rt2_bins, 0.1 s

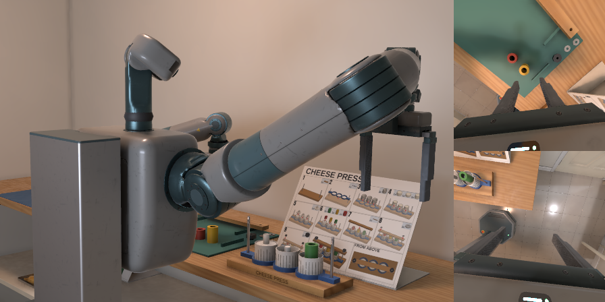R 352 -482 330, 0 0 -100, 0 -100 0, 128. L 569 279 139, 0 0 -100, 79 -61 0, 57. Base. Camera -814 -1181 592, 69 71 -14, 72 -70 1

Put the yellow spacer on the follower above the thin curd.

0 128 128 128 128 128 128 0 128 131 121 128 128 128 142 128 128 128
